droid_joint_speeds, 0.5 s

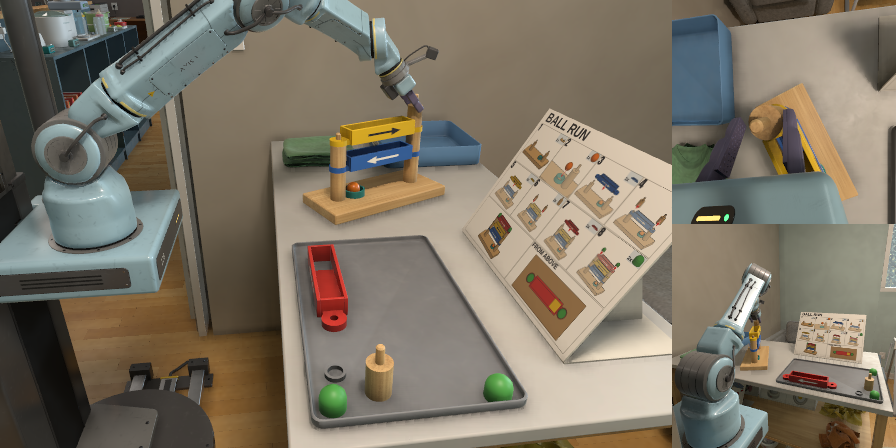R joints -1 49 39 75 127 -45 67, 748 242 224, 62 9 -78, 15 -99 0, 45. Torso joints 516. Base. Camera 403 -910 496, 12 89 -44, 99 -13 0

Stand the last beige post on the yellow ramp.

[0.17, -0.35, -0.07, 0.26, 0.20, -0.11, 0.22, 0.24, 0.000, 0.000, 0.000, 0.000]
